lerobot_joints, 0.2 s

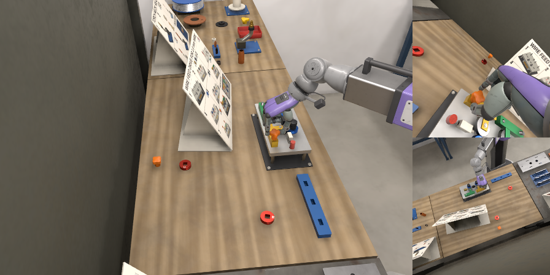R joints 58 87 101 31 -65 -59, 468 -492 123, 0 1 -100, 99 -13 0, 16, tips 15 21 123, 15 70 123, 7 35 80, -8 31 74, -18 32 64. Torso joints 708. Base. Camera 815 267 834, -12 -74 -67, -98 21 -5
{"j1.pos": 58.3, "j2.pos": 86.6, "j3.pos": 101.0, "j4.pos": 31.3, "j5.pos": -65.0, "j6.pos": -58.8, "grip.pos": 17, "thumb_x.pos": 15.3, "thumb_y.pos": 21.3, "thumb_z.pos": 122.7, "index_x.pos": 15.4, "index_y.pos": 70.0, "index_z.pos": 123.1, "middle_x.pos": 7.1, "middle_y.pos": 35.0, "middle_z.pos": 79.9, "ring_x.pos": -8.1, "ring_y.pos": 30.5, "ring_z.pos": 73.6, "little_x.pos": -18.0, "little_y.pos": 31.6, "little_z.pos": 64.4, "t1.pos": 707.8, "forward.pos": 0.0, "left.pos": 0.0, "turn_left.pos": 0.0}

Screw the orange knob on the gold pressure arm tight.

{"j1.pos": 58.3, "j2.pos": 86.6, "j3.pos": 101.1, "j4.pos": 31.3, "j5.pos": -65.0, "j6.pos": -58.7, "grip.pos": 14, "thumb_x.pos": 2.3, "thumb_y.pos": 24.3, "thumb_z.pos": 122.7, "index_x.pos": 28.4, "index_y.pos": 67.0, "index_z.pos": 124.1, "middle_x.pos": 7.1, "middle_y.pos": 35.2, "middle_z.pos": 79.1, "ring_x.pos": -8.1, "ring_y.pos": 30.6, "ring_z.pos": 73.6, "little_x.pos": -17.9, "little_y.pos": 31.6, "little_z.pos": 64.5, "t1.pos": 707.8, "forward.pos": 0.0, "left.pos": 0.0, "turn_left.pos": 0.0}
